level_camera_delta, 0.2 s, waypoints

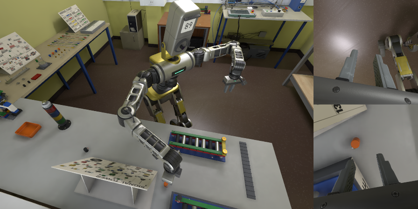R 40 775 220, 0 100 0, 40 0 92, 40. L 489 738 783, 0 100 0, -99 0 -17, 30. Base. Camera 1665, -3 74 67, 100 4 0

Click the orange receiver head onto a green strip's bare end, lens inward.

R479526487500509501500 L500500500 B500500500
